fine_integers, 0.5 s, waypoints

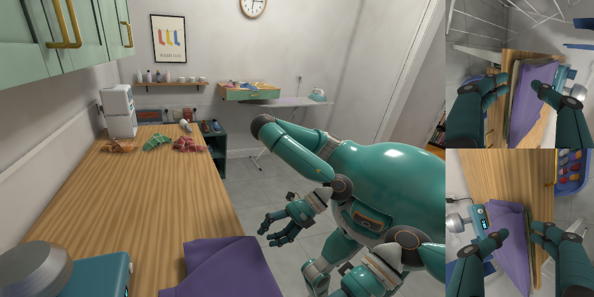R 510 -52 955, 71 -22 -67, -64 19 -75, 36, tips 0 -27 145, 12 27 146, -12 26 147. L 552 162 953, 74 -6 -67, 67 -6 74, 36, tips 0 27 145, 12 -26 146, -12 -26 147. Base. Camera 818 254 1433, -40 -80 -44, -90 43 3
51026,-5188,95498,-14889,20025,-8997,3588,0,-2679,14537,1152,2659,14625,-1151,2579,14656,55169,16214,95268,17893,16384,7313,3647,0,2741,14518,1151,-2608,14635,-1152,-2624,14664,0,0,0

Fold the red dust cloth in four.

49395,-4899,98613,-15212,20610,-8398,3576,0,-2654,14543,1151,2630,14621,-1151,2556,14662,53484,16546,98420,18399,16850,6787,3645,0,2718,14514,1151,-2650,14650,-1152,-2610,14670,4,-10,0
